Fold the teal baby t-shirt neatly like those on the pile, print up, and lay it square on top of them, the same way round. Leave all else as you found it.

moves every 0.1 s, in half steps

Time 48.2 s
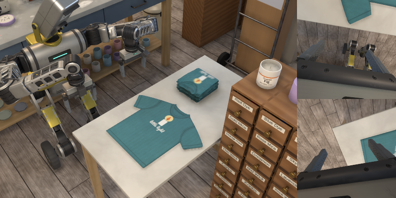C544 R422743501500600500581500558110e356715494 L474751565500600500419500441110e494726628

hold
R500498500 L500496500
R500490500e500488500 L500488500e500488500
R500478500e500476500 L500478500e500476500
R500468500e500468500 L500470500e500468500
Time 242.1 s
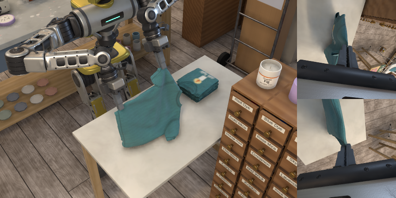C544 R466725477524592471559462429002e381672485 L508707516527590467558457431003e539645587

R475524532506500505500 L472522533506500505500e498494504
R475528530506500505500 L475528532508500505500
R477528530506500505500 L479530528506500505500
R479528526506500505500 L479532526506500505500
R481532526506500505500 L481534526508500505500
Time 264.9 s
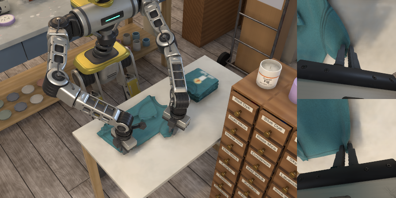C544 R464782468490599511566515426010e408695482 L518782493487599508582515445010e514705556

R493506507506500505497 L489508507504500504497
R491506507506500505500 L487508509504500504500
R493506505504500504500 L487506507504500504500
R493506505504500504500 L487506505503500506500
R495506506 L489506505e455520491
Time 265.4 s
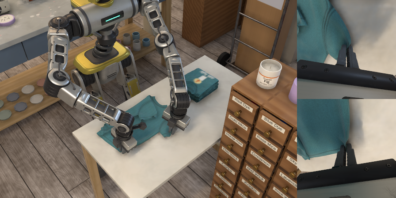C544 R464782469488598513565518426005e409695482 L517782494485598510582518445005e512705556

R495506506504500502500 L489506505504502504500e464512494
L489506505502502502495e490510499
L492506503502500502500e498504500
hold
hold
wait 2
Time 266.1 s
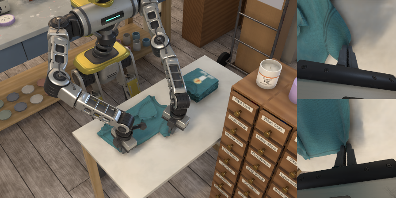C544 R464782469488598514565519426005e409696482 L517782494484598511581519445003e507707555

R496504504 L494502501e525492507
R496502504500500500500 L496496504500502500500e555480512
R498500502 L500488504
R498498502498500500500 L504482500498502498500
R498494500498500498500 L504480502496502498500
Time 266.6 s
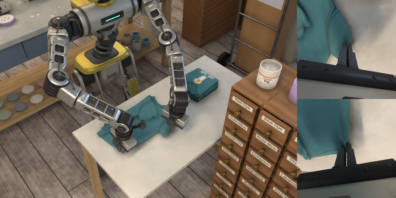C544 R463782470488598513565518426005e409695482 L516780495485598511581518444003e516703557

R498490500496500498500 L502478504496502498500
R502490500496500498495 L499476506498504496500
R500490500496500496500 L499476506498504496500
R498490500496500496500 L499474506496502496500
R500488502496500496500 L499474508496502496500
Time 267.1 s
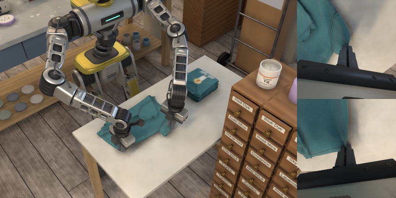C544 R463779469491599510566513426003e405693481 L516773496489599508580513441003e526695560

R500488504494500495500 L497474512496506496500
R498488502492500495500 L495472514495506493500
R496488504493500493500 L492470517493506491500
R497488508493500491500 L488470521493508491500
R495488508491500491500 L483472524495508491500
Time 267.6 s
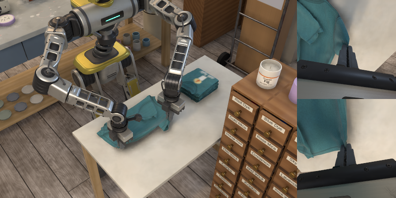C544 R463776471497600503566504425003e400690481 L514765501497600502577504436003e534684564

R493490507491500493500 L481474526493508491500e515454514
R491492509491500493500 L479476528491510491500
R491494509491500491500 L477478528491510491500
R491496509491500491500 L477484530491510491500
R491496507489500491500 L477488532491510489500
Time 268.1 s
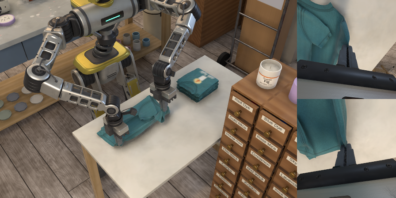C544 R460773473505600494566492426003e392688481 L508759508505600494570492430003e537673568

R491496507489500491500 L477490532489510489500
R491496509491500491500 L477492532489512489500
R493500509491500491500e478496504 L477496532489512491500
R493502509489500491500e479496504 L475502530489510491500
R491502511491500491500e483498504 L477506530489510491500
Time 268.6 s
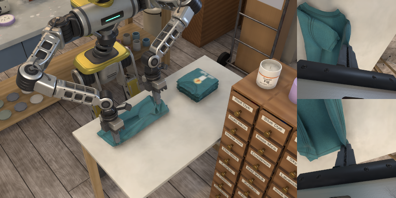C544 R458773476514598484565479427003e386687482 L502758517514597482561477425003e537665570

R491502509491500491500e477502506 L477510530489510491500
R493504507491500493500 L479512530489508491500
R493506509491500493500 L479514530489508493500
R491506507491500491500 L481516526489508493500
R491506505493500491500 L483516524491508493500
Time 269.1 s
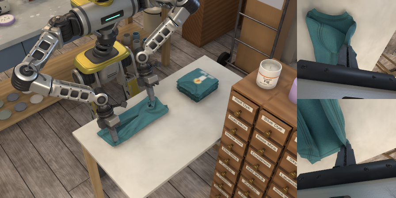C544 R456774478522595476563467429003e380689484 L496761525520593470553464423003e534664568

R493506505493500493500 L484516522491508493500
R495504506492500495500 L486518521491506493500
R495506506494500495500 L486518519492504495500e483514486
R495506506494500495500 L486518517492504495500
R495506506494500495500 L486518515492506495500
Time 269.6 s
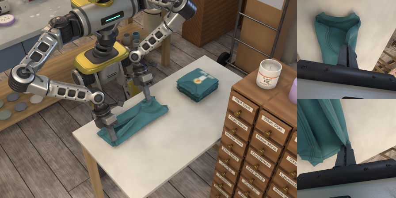C544 R454776479526592471561461431003e377692485 L492766530523590462547455424003e531668564

R498506504494500495500 L486520515494504495500
R498506504496500496500 L491522513494504495500
R498506502496500496500 L493520509494504495500
R498504502496500496500 L493520509496502498500
R498504502496500498500 L495518508496502498500
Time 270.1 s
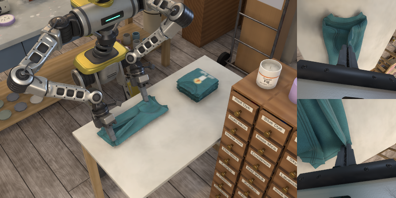C544 R454777480530589466559455433003e375693486 L489772534525586455541449425003e528675561

L497510506
L498502502
hold
L500500500
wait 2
R498498502500502500500
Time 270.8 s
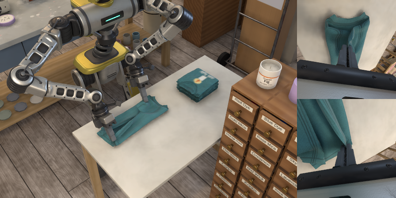C544 R453777481531589466559454434003e375694486 L489773535525585454541448425003e527676560

R496496502
R494496503500502500500e500494500 L500502500498500500500
R494498503498504500500
R492498503498504500500 L498504502
R489498505500504500500 L496504502498500498500
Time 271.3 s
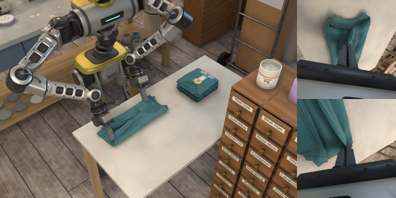C544 R451776482529589464557453432003e374693486 L488774535525585453541447425003e527677560

R489498507500506500500
R491500507500506500500 L500500502
R493502507500504500500
R491502507500504500500 L500502502498500500500
R491502507500504500500
